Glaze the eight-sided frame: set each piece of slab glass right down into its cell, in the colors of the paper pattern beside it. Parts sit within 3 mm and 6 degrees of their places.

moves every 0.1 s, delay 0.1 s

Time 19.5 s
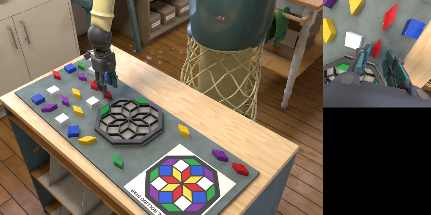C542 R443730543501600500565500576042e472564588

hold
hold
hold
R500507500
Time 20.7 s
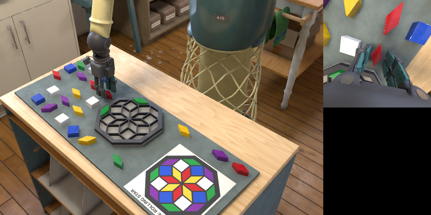C542 R442736543500600500565500576041e468569584

hold
R501500500
R501499500
R501493500
R501486499500500500504
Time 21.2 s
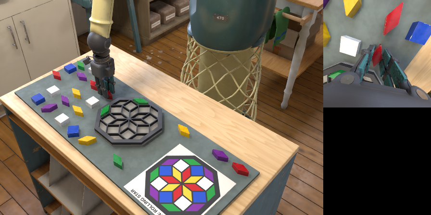C542 R442736543500600500565500576025e468569584

R504479493500498500500
R507476486501495500500
R511480477501493500500
R514486469500491500500
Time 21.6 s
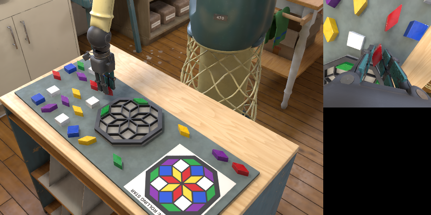C542 R443730541500600500563500578026e472564587

R517493462500490500500e513504486
R518498458500491500500e512509481
R520501455499491500500e511512479
R520502457499491499500e509513481
